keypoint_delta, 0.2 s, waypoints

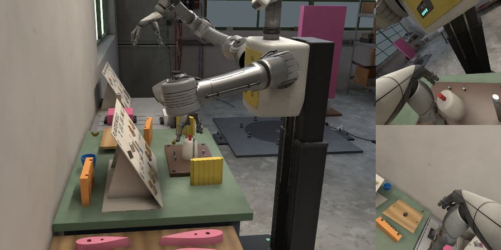R -182 203 1816, 0 100 0, -99 0 -13, 104, tips 9 -10 133, 25 112 135, 7 113 135, -11 113 131. L 13 532 1494, 6 100 4, -68 7 -73, 104, tips 9 10 133, 25 -112 135, 7 -111 135, -11 -44 71. Base. Camera 1448, 0 31 95, 100 -1 0

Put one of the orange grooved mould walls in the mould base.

R500500500 L500493500503499504497500497t500497500i500502500m500502500r500500500 B500500500
